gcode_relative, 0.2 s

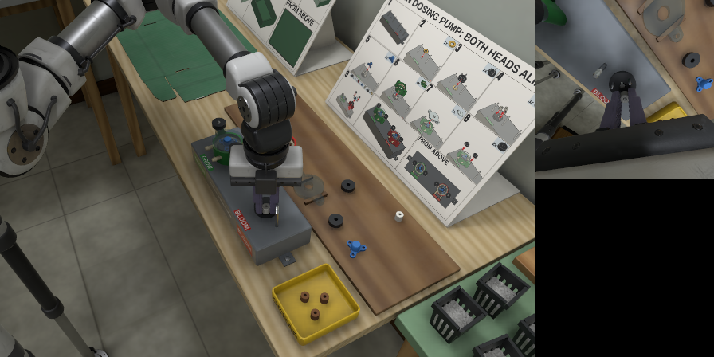R 587 -172 81, 0 0 -100, 88 -48 0, 13. Base. Camera 350 -630 706, 32 60 -73, 89 -46 0

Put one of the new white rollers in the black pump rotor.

G91 G1 X0.2 Y-0.2 Z-3.2 A0.0 B0.0 C0.0 S9.9
